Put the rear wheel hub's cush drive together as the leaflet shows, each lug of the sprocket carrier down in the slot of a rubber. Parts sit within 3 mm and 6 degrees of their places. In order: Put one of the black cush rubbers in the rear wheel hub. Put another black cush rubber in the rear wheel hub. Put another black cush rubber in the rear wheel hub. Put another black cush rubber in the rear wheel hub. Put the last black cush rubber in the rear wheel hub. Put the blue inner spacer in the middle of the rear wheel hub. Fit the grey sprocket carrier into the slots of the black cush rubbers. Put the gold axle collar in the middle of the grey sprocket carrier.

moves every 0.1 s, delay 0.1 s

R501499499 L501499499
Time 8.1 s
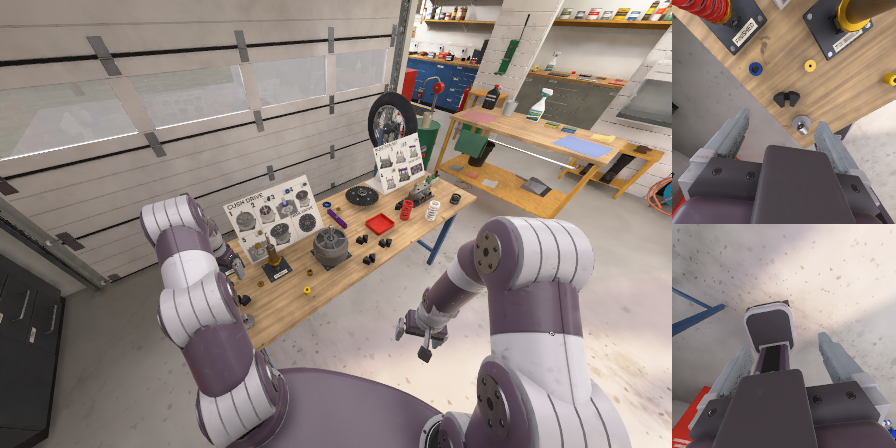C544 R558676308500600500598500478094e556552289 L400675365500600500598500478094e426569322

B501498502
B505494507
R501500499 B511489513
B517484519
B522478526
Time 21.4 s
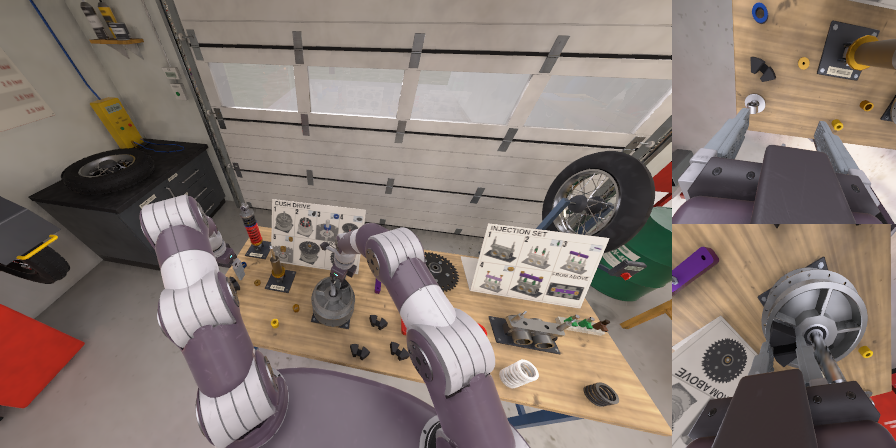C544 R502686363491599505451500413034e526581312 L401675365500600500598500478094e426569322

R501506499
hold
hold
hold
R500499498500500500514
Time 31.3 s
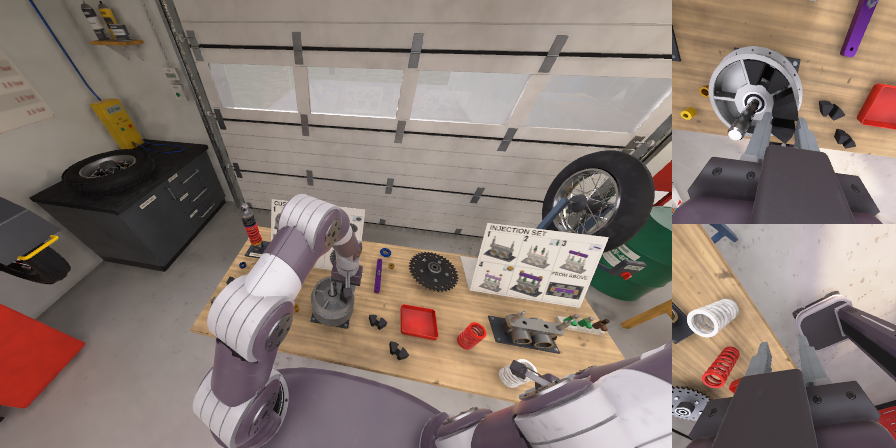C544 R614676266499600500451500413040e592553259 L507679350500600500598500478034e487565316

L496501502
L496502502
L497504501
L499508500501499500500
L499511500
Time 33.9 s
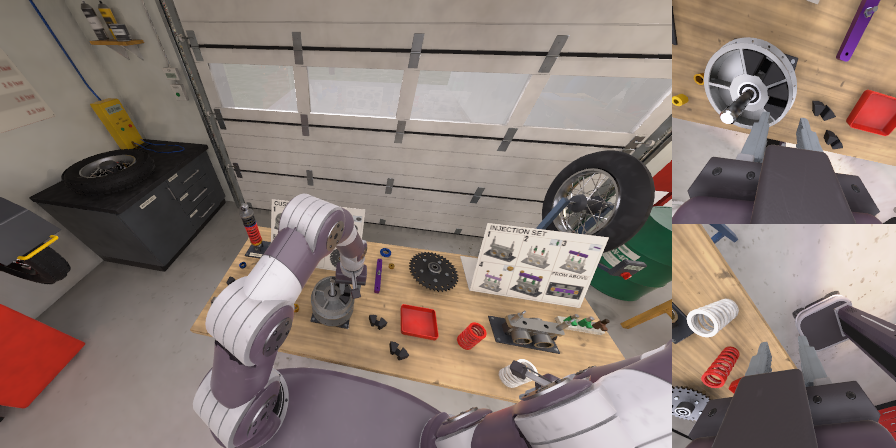C544 R614676266499600500451500413040e592553259 L512676347500600500600500492040e489562313

L538505464499474499500
L538512462499473499500
L537514463500473499500
L537516464500473499500
L537519466499474499500
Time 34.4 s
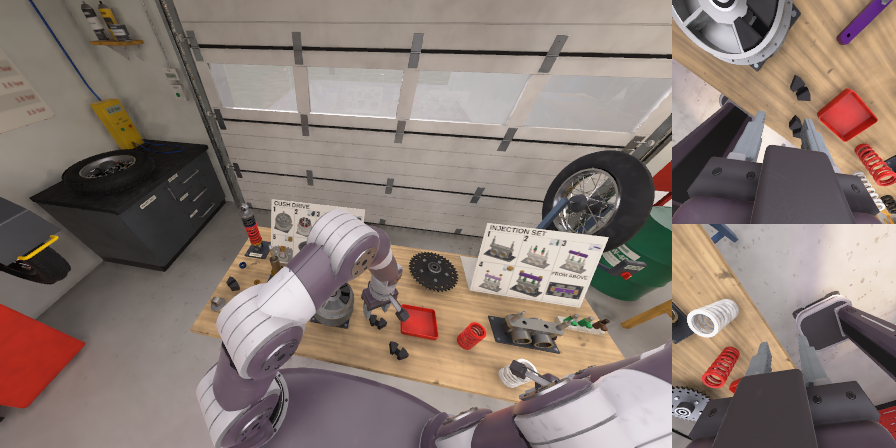C544 R614676266499600500451500413040e592553259 L532678328499600501592501539052e502564303

L536523467499475499500
L532527470500477499500
L524531476500482499500
L514534483500488499500
L507530490500493498500
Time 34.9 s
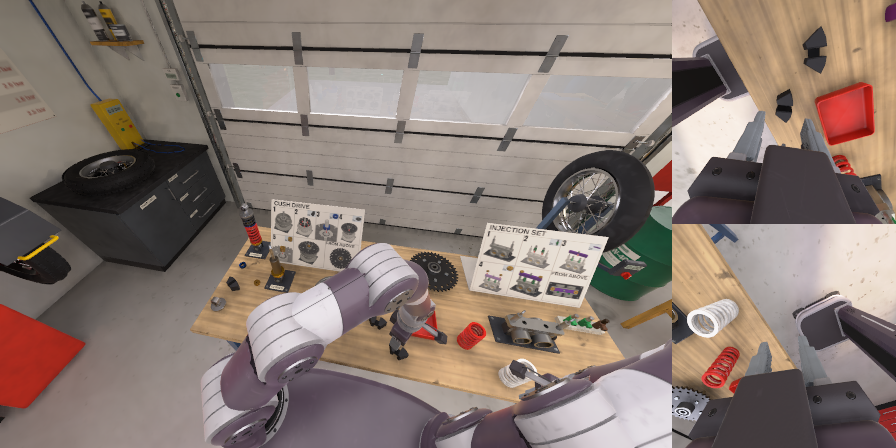C544 R614676266499600500451500413040e592553259 L550692313499600500567501574052e516576296

L503521495
L500512498500499499500
hold
hold
L499499500
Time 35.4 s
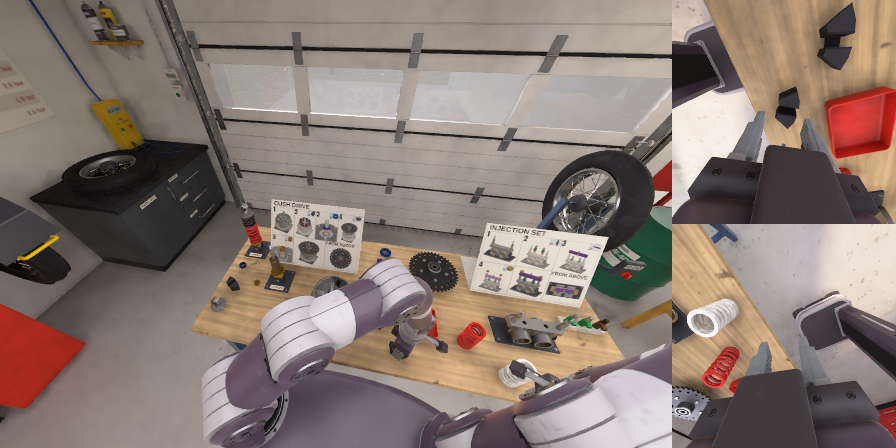C544 R614676266499600500451500413040e592553259 L552702310500600500562500578052e521584295

hold
hold
L499508502500501500500
L499516504
L499519503
L500517501
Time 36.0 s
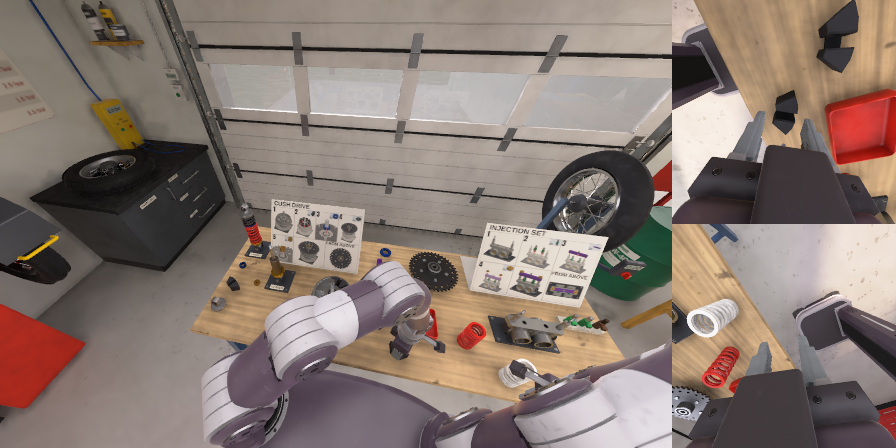C544 R614676266499600500451500413040e592553259 L552706311499600500563500578052e521587297

L500512500
L499506500
hold
hold
L499500499500500500469
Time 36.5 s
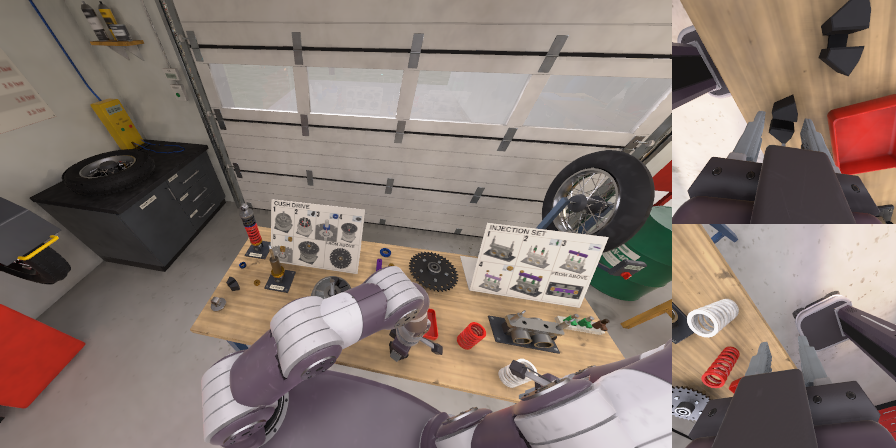C544 R614676266499600500451500413040e592553259 L552711312500600500563500578052e523592298

hold
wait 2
L499498500
L499490500
L498481499
L499477499
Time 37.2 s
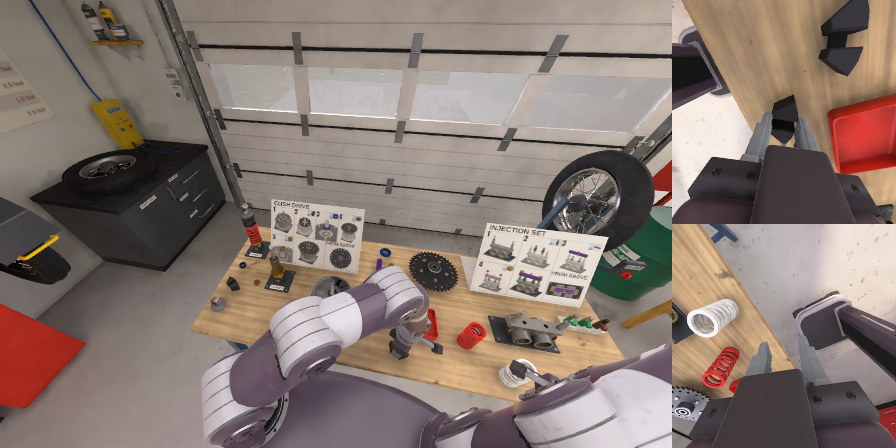C544 R614676266499600500451500413040e592553259 L552710312500600500563500578034e522591297

L499479500
L499487500
hold
hold
hold
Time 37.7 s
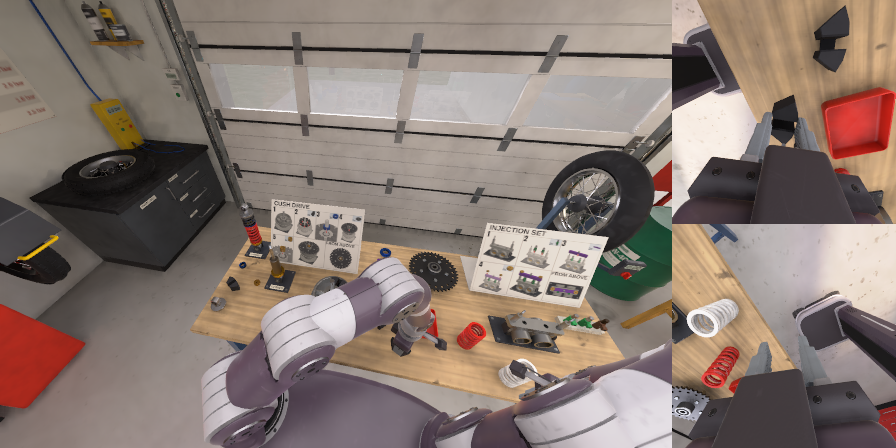C544 R614676266499600500451500413040e592553259 L552702312499600500563500578034e520584296

L492491504500507499500
L483482509500515499500
L474476512500523500500
L469473514500530501500
L469472515500533501500
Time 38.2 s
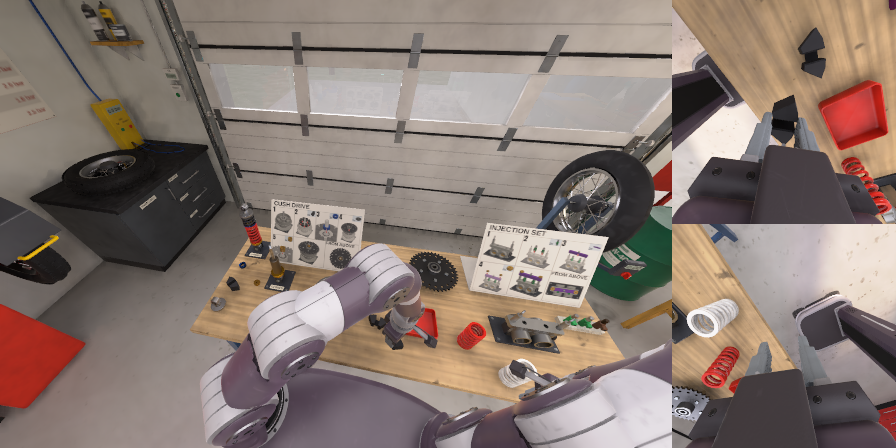C544 R614676266499600500451500413040e592553259 L544694316501600500581499558034e515578298

L470473515500534501500
L472474514500534501500
L473474513500534501500
L475476512500535501500
L476478512500535501500
